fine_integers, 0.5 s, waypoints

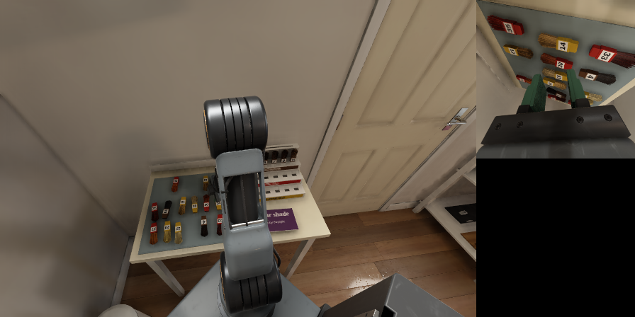R 378 -187 118, 39 -2 -92, -84 41 -36, 36. Base. Head -48 44. Camera -5 106 783, 48 -53 -70, -74 -67 0
37778,-18677,11761,-15167,23551,-3343,3575,0,0,0,-8353,7725

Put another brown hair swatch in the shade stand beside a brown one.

36745,-13550,9256,-24332,18706,-4463,3575,13,-1,-2,-8358,7728
